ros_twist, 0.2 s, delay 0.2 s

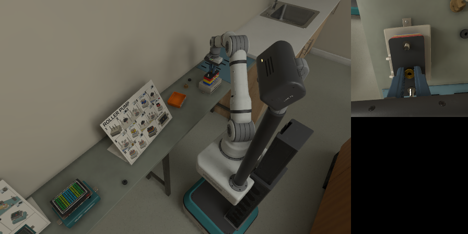R 548 -374 1023, -1 0 -100, 99 13 -1, 16. Base. Camera -185 663 1947, 48 -44 -75, -68 -73 0

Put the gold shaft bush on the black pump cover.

twist: {linear: {x: 0.000, y: 0.000, z: -0.011}, angular: {x: 0.00, y: 0.00, z: 0.00}}
gripper: {position: 0.007}
cmd_vel: {linear: {x: 0.000, y: 0.000}, angular: {z: 0.00}}
